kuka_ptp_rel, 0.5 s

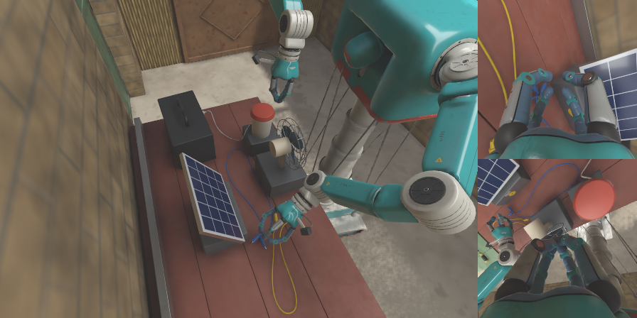R joints 102 24 -83 98 -89 68 75, 401 62 305, 16 19 -97, -92 -33 -22, 0, tips 0 -4 123, 6 0 123, 0 4 123, -6 0 124. L joints 55 63 -100 104 -2 -67 -40, 507 405 86, 77 32 -55, 39 44 81, 24, tips 0 19 123, 19 0 123, 0 -19 123, -19 0 123. Torso joints 554. Base. Camera 636 668 848, -10 -59 -80, -98 19 -1

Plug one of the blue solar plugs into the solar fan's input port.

L: PTP_REL {A1 6.92, A2 -16.56, A3 6.00, A4 -24.05, A5 43.62, A6 -13.91, A7 -21.22}
L: GRIP(24.6)
